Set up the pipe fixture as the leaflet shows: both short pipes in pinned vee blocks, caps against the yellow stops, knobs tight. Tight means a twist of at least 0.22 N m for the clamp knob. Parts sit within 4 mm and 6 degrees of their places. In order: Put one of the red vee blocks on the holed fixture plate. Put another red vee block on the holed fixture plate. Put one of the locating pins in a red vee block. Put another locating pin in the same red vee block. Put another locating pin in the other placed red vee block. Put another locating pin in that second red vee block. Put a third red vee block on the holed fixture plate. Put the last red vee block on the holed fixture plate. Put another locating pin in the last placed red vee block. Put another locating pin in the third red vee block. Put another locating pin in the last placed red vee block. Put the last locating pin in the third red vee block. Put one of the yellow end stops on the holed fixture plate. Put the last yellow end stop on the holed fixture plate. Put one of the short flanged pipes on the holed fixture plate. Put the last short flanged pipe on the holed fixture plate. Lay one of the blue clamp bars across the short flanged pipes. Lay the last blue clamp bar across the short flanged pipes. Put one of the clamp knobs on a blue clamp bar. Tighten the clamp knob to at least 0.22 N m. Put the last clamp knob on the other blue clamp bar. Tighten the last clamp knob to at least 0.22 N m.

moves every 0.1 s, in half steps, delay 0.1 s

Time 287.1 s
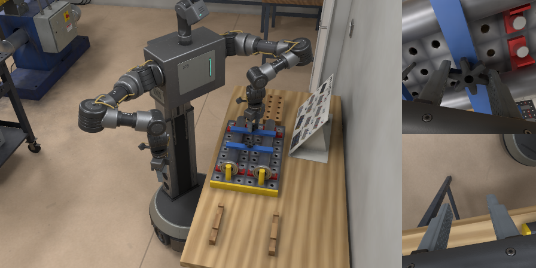C540 R444808551500600500523500597045e388718544 L551812634500600500572500569047e602719655

hold
hold
L500498500500500500514
L500498500500500500512
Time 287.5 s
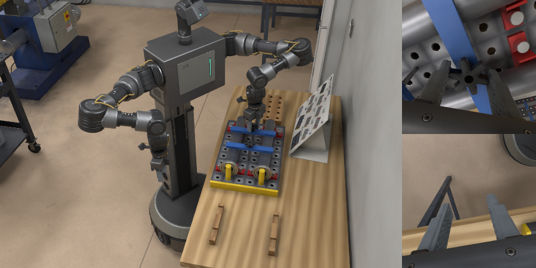C540 R444808551500600500523500597045e388718544 L551812634500600500576500565047e602719655

hold
hold
L501500502500496500500
L501500502500468500500e497492499
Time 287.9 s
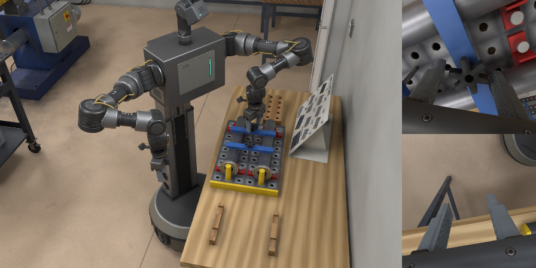C540 R444808551500600500523500597045e388718544 L551812634500600500575500566059e602719655

L500500500500436500500
L500498500500406500500
L500498500500390500500
L500500500500380500500
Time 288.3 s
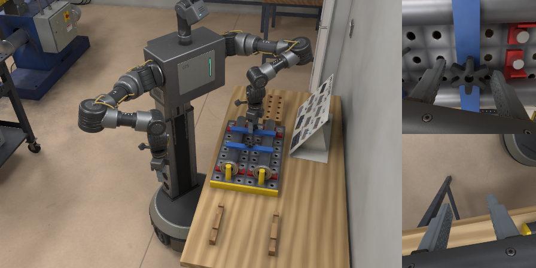C540 R444808551500600500523500597045e388718544 L551812634500600500531500595059e602718655

L500500500500376500500e499496498
L500500500500376500500
L500500500500376500500
L500500500500376500500e500498500
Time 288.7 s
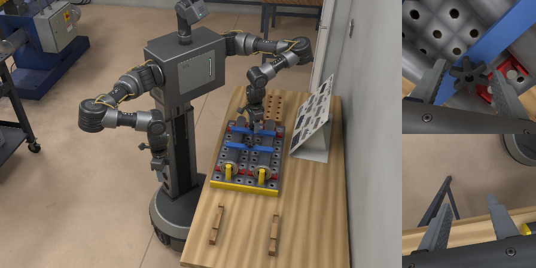C540 R444808551500600500523500597045e388718544 L551812634500600500451500587059e602718655

L500500500500378500500
L501500502500378500500
L500500500500378500500e500496500
L500498500500376500500
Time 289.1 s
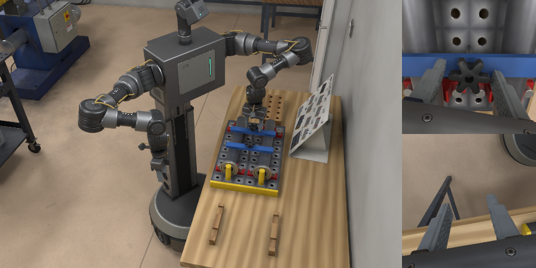C540 R444808551500600500523500597045e388718544 L551812634500600500403500525059e602718655

L500498500500376500500
L498500501500376500500
L500500500500376500500e500496500
L500500500500378500500
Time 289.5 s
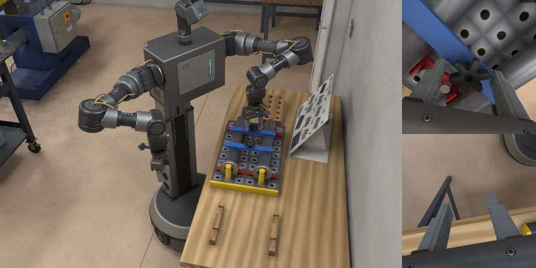C540 R444808551500600500523500597045e388718544 L551812634500600500415500447059e602718655

L500500500500376500500
L498500501501378502500e501496502
L500500500501378502500
L501500502502378499500
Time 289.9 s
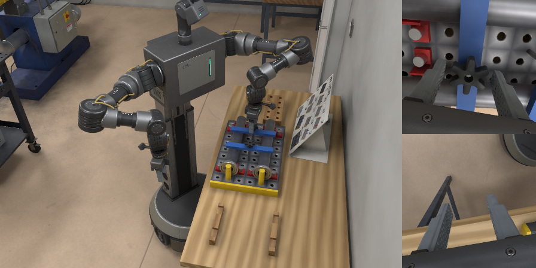C540 R444808551500600500523500597045e388718544 L551812633499600500481500402059e602717655

L501500502502378499500
L500500500502376499500e499496498
L500500500500378500500
L500500500500386500500
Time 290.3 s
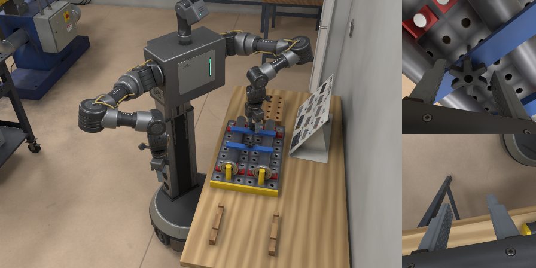C540 R444808551500600500523500597045e388718544 L551812633500600500550500413059e602717655

L501500502500398500500
L501500502500420500500
L500500500500444500500e496494498
L500500500500470500500
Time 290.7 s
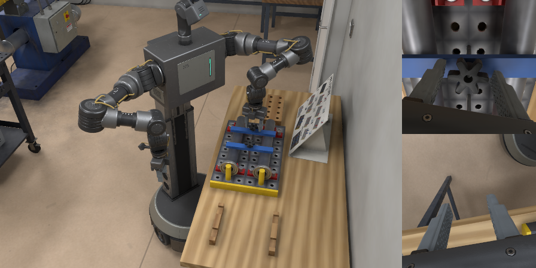C540 R444808551500600500523500597045e388718544 L551812634500600500593500462059e602717655

hold
hold
L498498501500500500460
L498498501500500500460
L500500500500500500460
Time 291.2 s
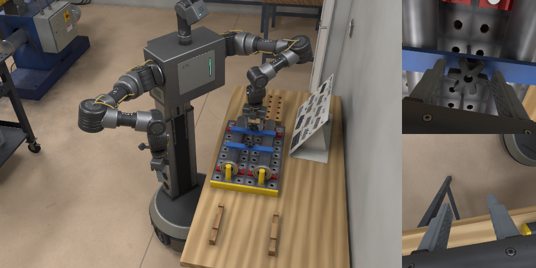C540 R444808551500600500523500597045e388718544 L551812634500600500594500467059e601716654

L500500500500500500460
L500500500500500500490
L500500500500500500490
L500500500500506500490
L500500500500532500500
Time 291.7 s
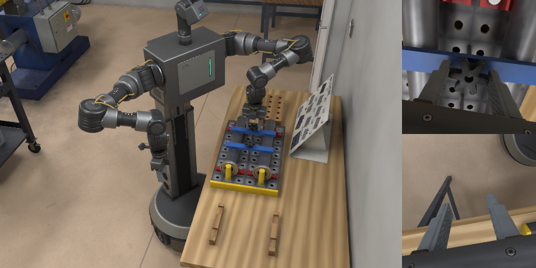C540 R444808551500600500523500597045e388718544 L551812634500600500594500467047e601716654

L500500500500564500500
L500500500500594500500
L500500500500612500500
L500500500500622500500e500498500
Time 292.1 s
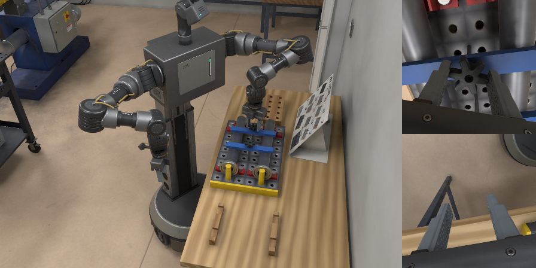C540 R444808551500600500523500597045e388718544 L551812634500600500571500429047e602717655

L500500500500624500500
L500500500500622500500
L500500500500622500500
L500500500500624500500e503500501
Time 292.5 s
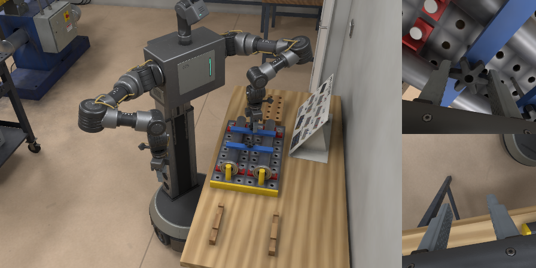C540 R444808551500600500523500597045e388718544 L551812634500600500498500400047e602717655

L500500500500624500500
L500500500500624500500
L500500500500622500500e500498500
L500500500500624500500
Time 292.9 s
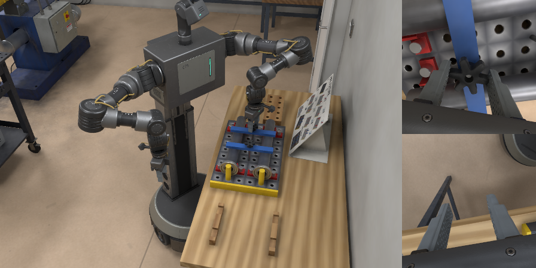C540 R444808551500600500523500597045e388718544 L551812634500600500433500426047e602718654

L500500500500624500500
L500500500501624502500
L500500500501622502500e504498502
L500500500500624500500
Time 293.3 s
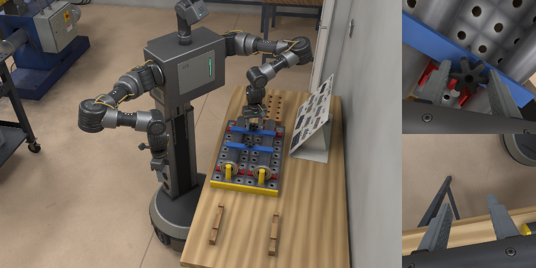C540 R444808551500600500523500597045e388718544 L551812634500600500400500498047e602718654

L501500502500624500500
R500500500 L501498502501624502500
L501498502501624502500e502498503
L501498502501624502500
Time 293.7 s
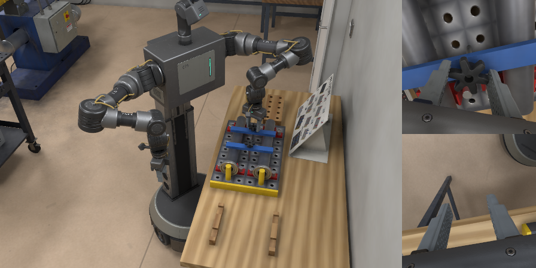C540 R444808551500600500523500597045e388718544 L551812634500600500438500579047e602718654

L500498500501622502500
L500498500501624502500
L500498500501622502500e501498502
L502498499501614502500
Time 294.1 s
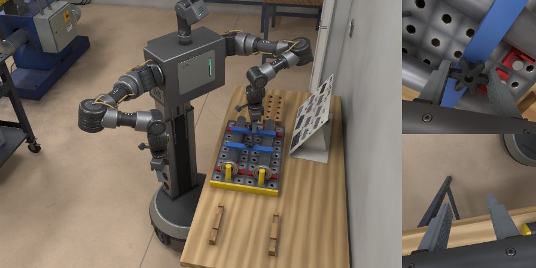C540 R444808551500600500523500597045e388718544 L551812634500600500515500599047e602719654

L502498499500602500500
L502498499500578500500
L502498499500556500500
L502498499500530500500
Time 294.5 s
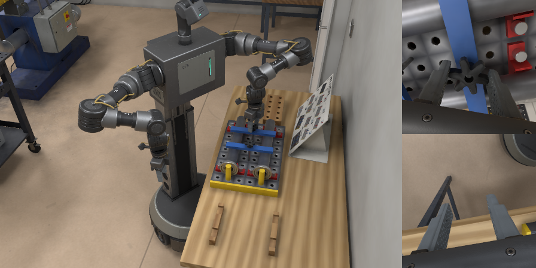C540 R444808551500600500523500597045e388718544 L551812634500600500569500572047e602719655

hold
L502498499500502500500
hold
hold
